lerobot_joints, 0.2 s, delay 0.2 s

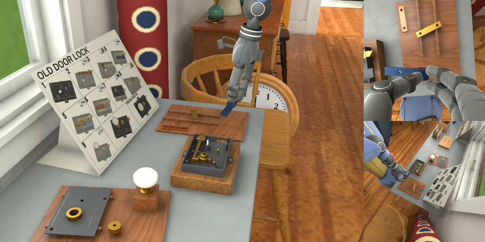R joints 128 56 -125 139 -73 1 -76, 561 -312 117, 17 -2 -99, -43 -90 -5, 4, tips 0 -14 177, 15 12 178, -15 12 178. Torso joints 580. Base. Camera 760 705 580, -4 -88 -47, -100 4 0
{"j1.pos": 127.7, "j2.pos": 56.2, "j3.pos": -125.1, "j4.pos": 138.8, "j5.pos": -72.7, "j6.pos": 1.4, "j7.pos": -76.1, "grip.pos": 2, "thumb_x.pos": 0.0, "thumb_y.pos": -14.1, "thumb_z.pos": 176.6, "index_x.pos": 15.2, "index_y.pos": 12.1, "index_z.pos": 178.2, "middle_x.pos": -15.2, "middle_y.pos": 12.1, "middle_z.pos": 178.3, "t1.pos": 580.2, "forward.pos": 0.0, "left.pos": 0.0, "turn_left.pos": 0.0}

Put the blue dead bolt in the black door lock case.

{"j1.pos": 125.3, "j2.pos": 44.5, "j3.pos": -120.1, "j4.pos": 137.4, "j5.pos": -68.8, "j6.pos": -0.6, "j7.pos": -71.7, "grip.pos": 0, "thumb_x.pos": 0.0, "thumb_y.pos": -3.7, "thumb_z.pos": 171.9, "index_x.pos": 15.2, "index_y.pos": 3.5, "index_z.pos": 174.6, "middle_x.pos": -15.2, "middle_y.pos": 4.9, "middle_z.pos": 175.1, "t1.pos": 579.3, "forward.pos": 0.0, "left.pos": 0.0, "turn_left.pos": 0.0}
